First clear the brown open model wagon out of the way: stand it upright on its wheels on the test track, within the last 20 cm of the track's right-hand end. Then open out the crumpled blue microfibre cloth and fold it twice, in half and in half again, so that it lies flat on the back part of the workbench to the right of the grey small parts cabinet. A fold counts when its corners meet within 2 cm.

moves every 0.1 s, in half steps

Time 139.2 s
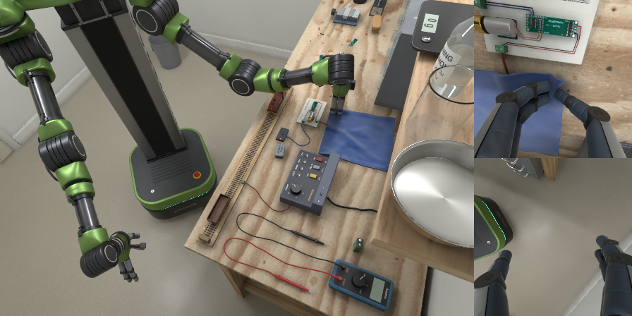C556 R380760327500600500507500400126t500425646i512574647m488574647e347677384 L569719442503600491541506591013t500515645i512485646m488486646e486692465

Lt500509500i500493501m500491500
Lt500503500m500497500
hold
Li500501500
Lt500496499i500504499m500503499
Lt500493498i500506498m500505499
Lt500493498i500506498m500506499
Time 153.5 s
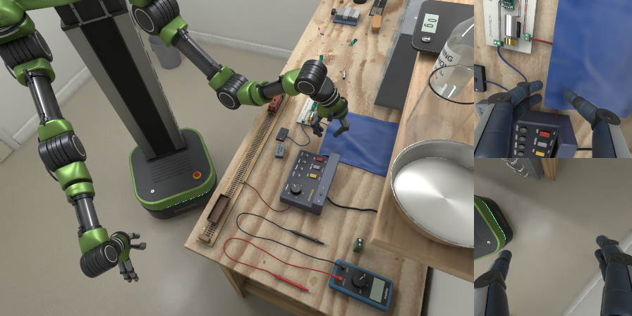C556 R380760327500600500507500400126t500425646i512574647m488574647e347677384 L553709409503600499594497466032t500525646i512476647m488476647e474700457

L498516501
L498536501
L497548503
L497546503
L496536501
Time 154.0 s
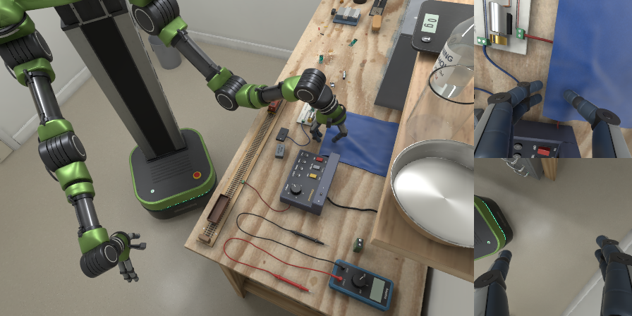C556 R380760327500600500507500400126t500425646i512574647m488574647e347677384 L553718409503600499594497466032t500525646i512476647m488476647e472703459

L497526500
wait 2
L497502503
Li500500499
hold
Lt500496500i500505500m500505500
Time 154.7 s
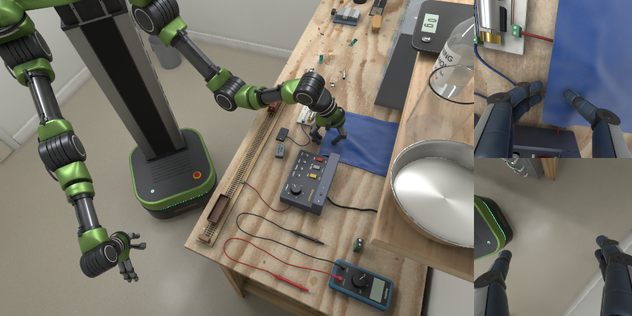C556 R380760327500600500507500400126t500425646i512574647m488574647e347677384 L553720409503600499594496466031t500525646i512476646m488476647e471705460

Lt500495500
Lt500495500m500506500
Lt500495500i500506500m500506500
Lt500495500i500506500m500506500
Lt500495500i500506500m500506500
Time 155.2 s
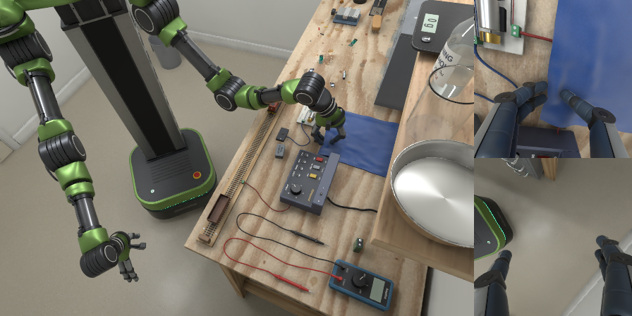C556 R380760327500600500507500400126t500425646i512574647m488574647e347677384 L553720409504600499594496466017t500519646i512484647m488484647e471705460

Lt500495500i500506500m500506500
Lt500495500i500506500m500506500
Lt500495500i500506500m500506500
Lt500495500i500506500m500506500
Lt500499500i500507500m500506500
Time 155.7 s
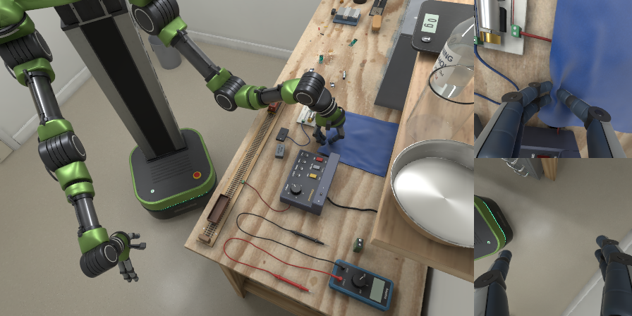C556 R380760327500600500507500400126t500425646i512574647m488574647e347676384 L553720409504600499594496466006t500514646i512491648m488492647e471705460

Li500507499m500507499
Li500508498m500507499
Lt500494498i500506497m500504498
L498504501500500500500t500489496i500509496m500506497
Lt500484494i500512494m500509495
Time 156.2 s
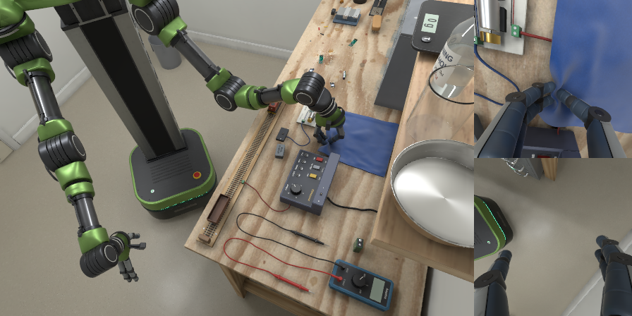C556 R380760327500600500507500400126t500425646i512574647m488574647e347676384 L553720409504600499594496466001t500514645i512496647m488496647e471705460

Lt500485494m500510495
hold
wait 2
L500476500
L505448496
L516422491
